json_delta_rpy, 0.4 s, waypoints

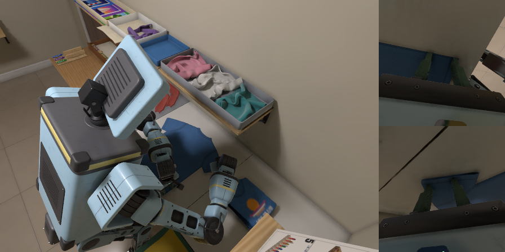R 540 -222 777, 18 38 -91, -91 42 0, 40. L 257 -154 774, 0 0 -100, -100 0 0, 40. Base. Camera 1 -578 1831, 44 49 -75, 77 -64 3

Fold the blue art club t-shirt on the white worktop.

{"right": {"position": {"x": 0.7, "y": 1.7, "z": -4.1}, "grip": 0.31}, "left": {"position": {"x": 0.9, "y": -0.2, "z": -3.3}, "rotation": {"roll": 0.0, "pitch": 0.1, "yaw": 0.5}, "grip": 0.32}, "base": {"forward": 0.0, "left": 0.2, "turn_left": 0.0}}
